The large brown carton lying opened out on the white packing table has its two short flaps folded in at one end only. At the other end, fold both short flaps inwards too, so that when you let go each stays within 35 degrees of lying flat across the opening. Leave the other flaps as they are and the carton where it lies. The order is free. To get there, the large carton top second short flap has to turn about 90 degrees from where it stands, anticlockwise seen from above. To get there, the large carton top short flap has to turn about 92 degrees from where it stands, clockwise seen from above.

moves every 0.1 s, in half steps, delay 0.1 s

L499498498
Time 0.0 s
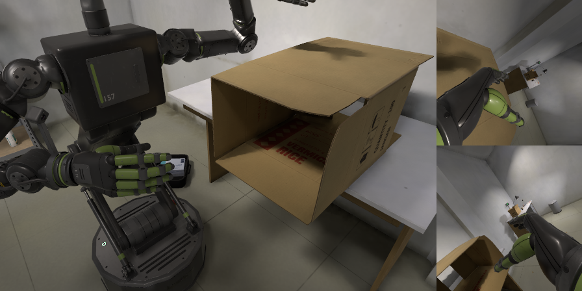C535 R466575351586514549551470419096t515488623i521606624m504606625r487607622l472604602e341602355 L549519458533512406409478465096t515512623i521394624m504394625r487393622l472396602e521570535

R514506501498500501500
R537516505494500506500
R564526508491500509500
R584536511488500511500
R594542509486500512500
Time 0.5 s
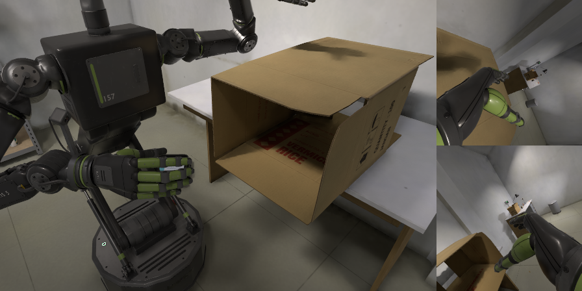C535 R476580352585520549553468421096t515488623i521606624m504606625r487607622l472604602e350607355 L549519458533512406409478465096t515512623i521394624m504394625r487393622l472396602e521570535

R596542508486500512500
R595542511486500512500
R595542511484500513500
R594544509484500513500
R594544509486500512500
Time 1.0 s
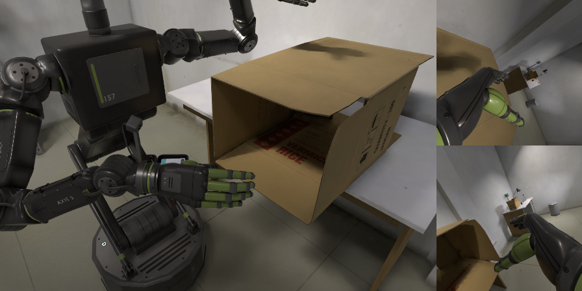C535 R503593355581537546558465427096t515488623i521606624m504606625r487607622l472604602e377613355 L549519458533512406409478465096t515512623i521394624m504394625r487393622l472396602e521570535

R594544512486500512500
R593544515484500513500
R594544517484500513500
R593542519486500512500
R593542524486500512500e591472532
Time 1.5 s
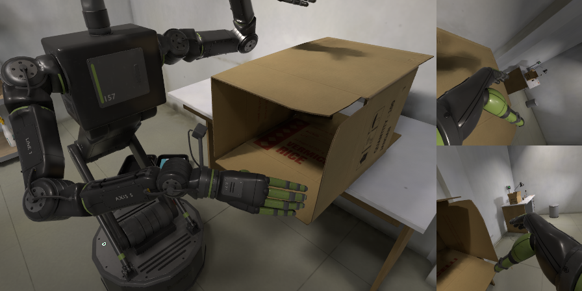C535 R529606359575553541563462432096t515488623i521606624m504606625r487607622l472604602e402610359 L550519458533512406409478465096t515512623i521394624m504394625r487393622l472396602e521569535

R591542527484502513500e592466538
R585540533488502511500e587466545
R579536539491500509500e581458547
R561528535e565460539
R541518528498502501500e546470534
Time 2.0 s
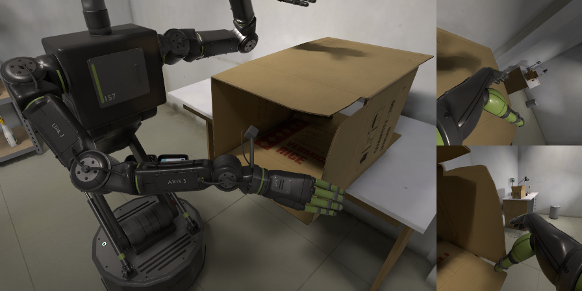C535 R553618368568564535568462437096t515488623i521606624m504606625r487607622l472604602e426600369 L550519458533512406409478465096t515512623i521394624m504394625r487393622l472396602e521569535

R520510516e527484524
R506502506e513494511
L496498500
R497496499
hold
hold
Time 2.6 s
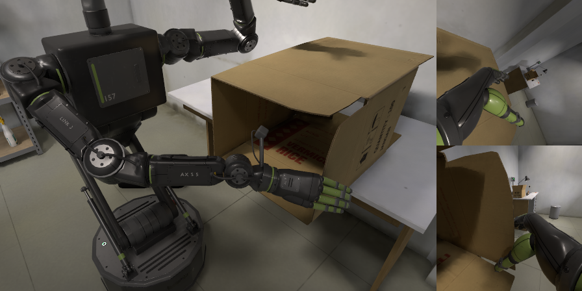C535 R558620371568564534567462436096t515488623i521606624m504606625r487607622l472604602e432596374 L549519458533512406409478465096t515512623i521394624m504394625r487393622l472396602e521569535

hold
R496494500
hold
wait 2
R485500518497496499500
R468502536496492497500e470524480
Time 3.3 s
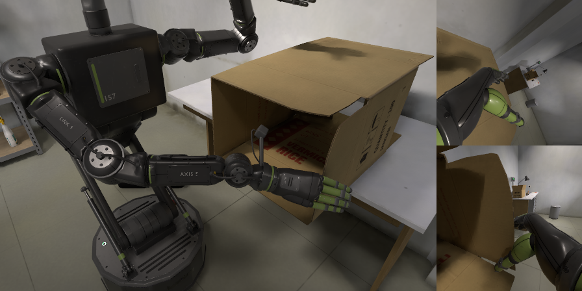C535 R557620371568564534567462436096t515488623i521606624m504606625r487607622l472604602e432596374 L549519458533512406409478465096t515512623i521394624m504394625r487393622l472396602e521569535

R453502547498490497500e458526470
R446498551498490497500e456530474
R449500556496490497500
R455500559496488497500
R464500563496484497500
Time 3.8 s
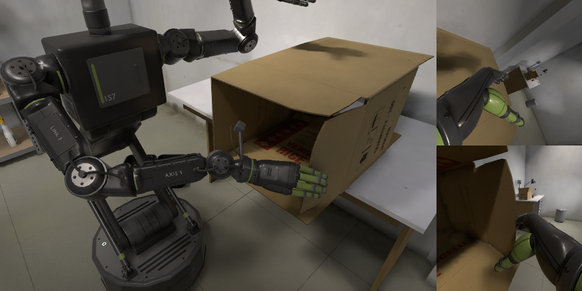C535 R546621384567564538571459443096t515488623i521606624m504606625r487607622l472604602e421605368 L549519458533512406409478465096t515512623i521394624m504394625r487393622l472396602e521569535

R473500567496482497500
R484500571496484497500
R495500574495482496500
R508502571495484496500
R519500567496486497500e535482517
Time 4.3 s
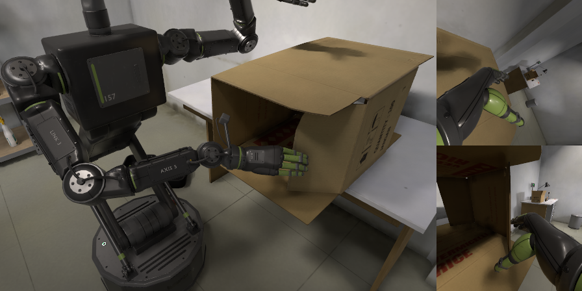C535 R540622403562564545578455457096t515488623i521606624m504606625r487607622l472604602e419609370 L549519458533512406409478465096t515512623i521394624m504394625r487393622l472396602e521569535

R521500555497490499500e536472512
R513498536499494498500e527476508
R485496518501496497500e498494492
R451492502503496498500
R424486499505498497500
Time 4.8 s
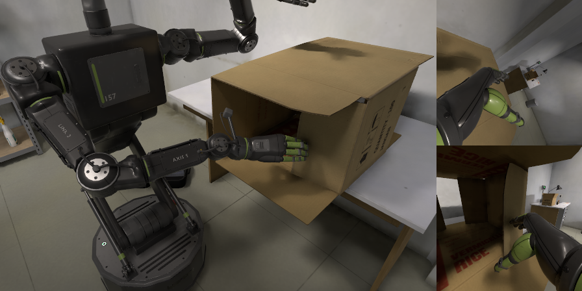C535 R543622416560564549580452464096t515488623i521606624m504606625r487607622l472604602e424605372 L550519458533512406409478465096t515512623i521394624m504394625r487393622l472396602e521569535

R409476505507498496500
R407464513507498496500
R413450521507498496500
R428434526507496496500e465500478
R443422525507496496500e486484478
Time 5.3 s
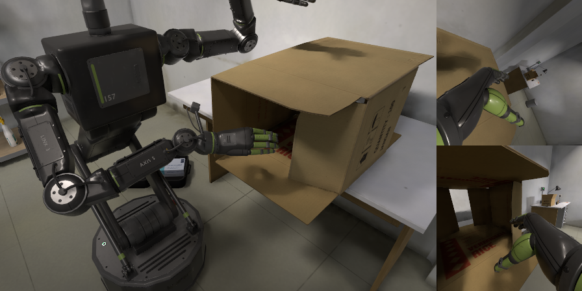C535 R520614418561559553579452463096t515488623i521606624m504606625r487607622l472604602e407613364 L549519458533512406409478465096t515512623i521394624m504394625r487393622l472396602e521569535

R457414522507496496500e503474480
R471412518e515466482
R482422512502498499500e523462483
R490438506e523464487
R495454503e517472490
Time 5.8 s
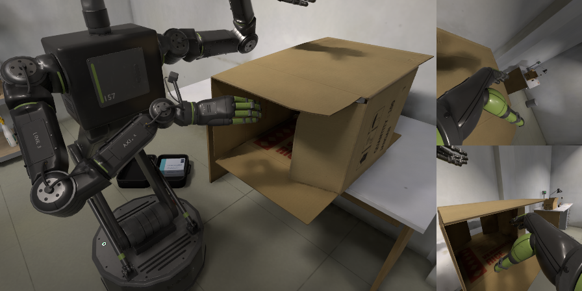C535 R510592424561555557579452462096t515488623i521606624m504606625r487607622l472604602e408606359 L549519458533511406409478465096t515512623i521394624m504394625r487393622l472396602e521570535

R494466501
R488486495
R478506489503504501500
R460530490507512508500
R442552494509520516500
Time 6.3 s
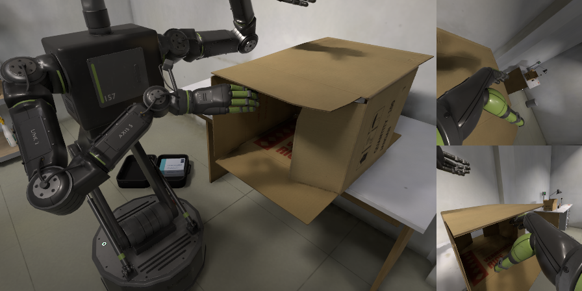C535 R507586424561555557579452461096t515488623i521606624m504606625r487607622l472604602e408603357 L549519458533512406409478465096t515512623i521394624m504394625r487393622l472396602e521569535

R435570506511524519500e462562530
R438580521513526520500e468568545
R450586534513528520500e480572564
R464586543512528521500
R490574549511524519500
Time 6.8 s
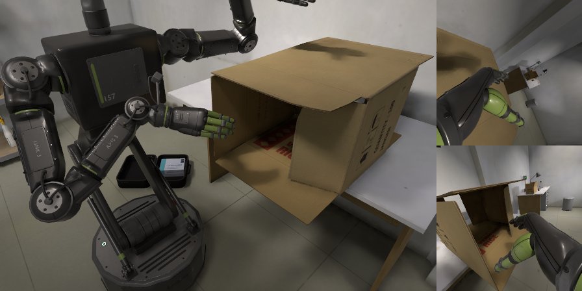C535 R492606427564559549574471439096t515488623i521606624m504606625r487607622l472604602e398620367 L549519458533512406409478465096t515512623i521394624m504394625r487393622l472396602e521570535

R517556550510520517500
R529534544506512510500e540518560
R530514529502504503500e535502533
R518504513
hold
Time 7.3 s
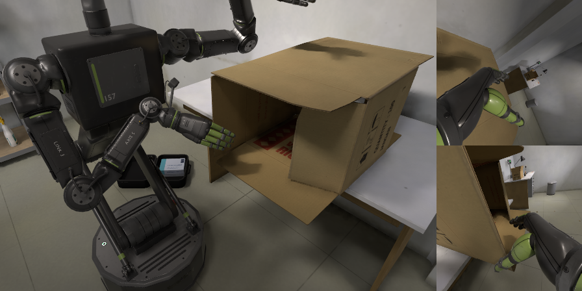C535 R496620439563564543566484427096t515488623i521606624m504606625r487607622l472604602e404630384 L549519458533511406409478465096t515512623i521394624m504394625r487393622l472396602e521569535

hold
hold
hold
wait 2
R501500497
hold
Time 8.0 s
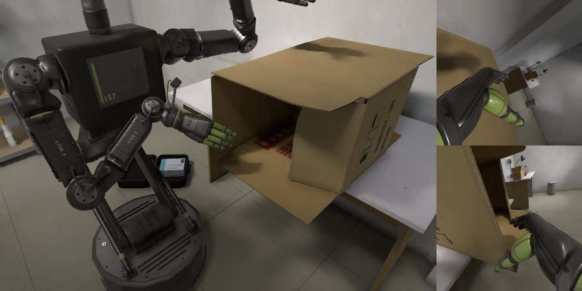C535 R496620439563564544567484427096t515488623i521606624m504606625r487607622l472604602e405630385 L549519458533511406409478465096t515512623i521394624m504394625r487393622l472396602e521569535

hold
hold
R517498493497498499500
R536500487496496497500t500504501i500496501m500496500r500496500l500497502
R548500476495492496500t500510503i500495502m500497501
R553500464494490494500t500499500i500497501m500496500r500496500e514474467
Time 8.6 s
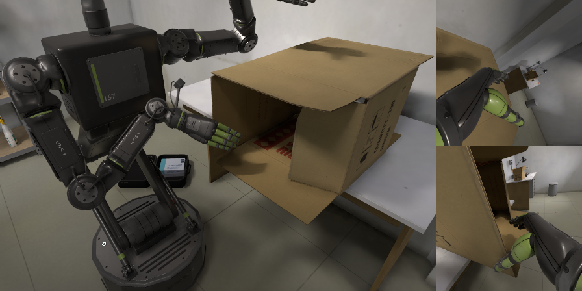C535 R501620437563564543568482429096t515489623i521605625m504605625r488606622l472604603e407628384 L549519458533511406409478465096t515512623i521394624m504394625r487393622l472396602e521569535

R557500462494488494500i500495500m500496500r500495500l500496502e516468463
R560502469493486492500i500490500m500491500r500490500l501492504e521470472
R564502478492486490500t500509502i500498500m500499500r500496500l500497502e527472483
R565502489492484490500t500523504i500496502m500498500r500499500
R566502500492484490500t501535502i500490502m500496500r500501500
